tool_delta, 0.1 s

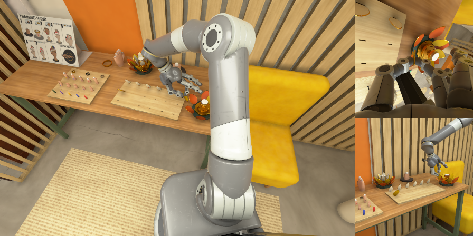R 31 650 602, 49 86 -10, 87 -49 1, 0, tips 0 -12 175, 30 98 175, 0 8 178, -30 100 175. Base. Head -10 56. Camera 772, 0 83 56, 100 0 0

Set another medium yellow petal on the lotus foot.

R495526525497496522501t500508497i500497501m500487494r500500500 B500500500 E499500
